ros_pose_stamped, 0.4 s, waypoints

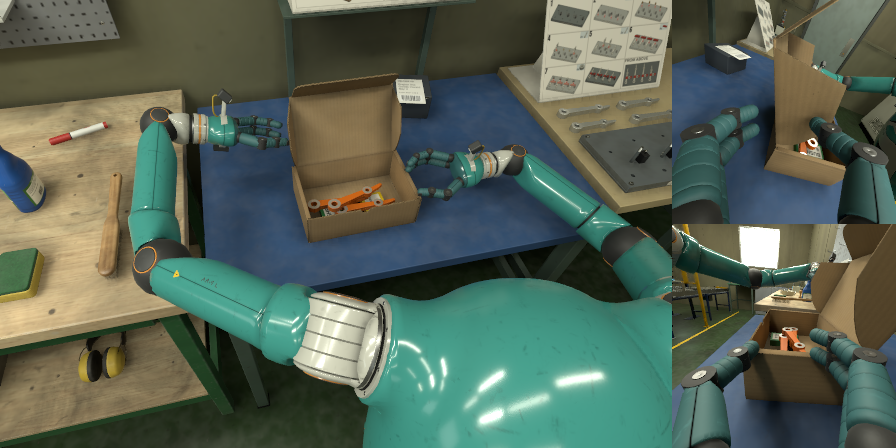R 506 55 946, -26 96 -2, 95 26 14, 56, tips 0 -37 146, 12 36 147, -12 37 147. L 557 365 1017, 23 -94 -27, -90 -31 31, 56, tips 0 37 145, 12 -36 147, -12 -36 147. Base. Camera -160 256 1608, 63 -2 -78, 0 -100 3
right_pose: {position: {x: 0.5063, y: 0.0547, z: 0.9460}, orientation: {x: -0.392, y: -0.595, z: -0.464, w: 0.526}}
right_gripper: {position: 0.0561}
right_thumb: {thumb_x: 0.0000, thumb_y: -0.0365, thumb_z: 0.1457}
right_index: {index_x: 0.0115, index_y: 0.0362, index_z: 0.1470}
right_middle: {middle_x: -0.0115, middle_y: 0.0371, middle_z: 0.1467}
left_pose: {position: {x: 0.5573, y: 0.3649, z: 1.0169}, orientation: {x: 0.698, y: -0.383, z: 0.410, w: 0.446}}
left_gripper: {position: 0.0561}
left_thumb: {thumb_x: 0.0000, thumb_y: 0.0372, thumb_z: 0.1454}
left_index: {index_x: 0.0115, index_y: -0.0361, index_z: 0.1469}
left_middle: {middle_x: -0.0115, middle_y: -0.0358, middle_z: 0.1468}
base: {forward: 0.0000, left: 0.0000, turn_left: 0.000}

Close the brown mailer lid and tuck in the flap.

right_pose: {position: {x: 0.5072, y: 0.0544, z: 0.9358}, orientation: {x: -0.394, y: -0.601, z: -0.462, w: 0.519}}
right_gripper: {position: 0.0567}
right_thumb: {thumb_x: 0.0000, thumb_y: -0.0379, thumb_z: 0.1457}
right_index: {index_x: 0.0115, index_y: 0.0363, index_z: 0.1470}
right_middle: {middle_x: -0.0115, middle_y: 0.0366, middle_z: 0.1468}
left_pose: {position: {x: 0.5667, y: 0.3320, z: 1.0172}, orientation: {x: 0.676, y: -0.405, z: 0.402, w: 0.466}}
left_gripper: {position: 0.0566}
left_thumb: {thumb_x: 0.0000, thumb_y: 0.0371, thumb_z: 0.1453}
left_index: {index_x: 0.0115, index_y: -0.0362, index_z: 0.1468}
left_middle: {middle_x: -0.0115, middle_y: -0.0355, middle_z: 0.1467}
base: {forward: 0.0006, left: -0.0001, turn_left: 0.000}
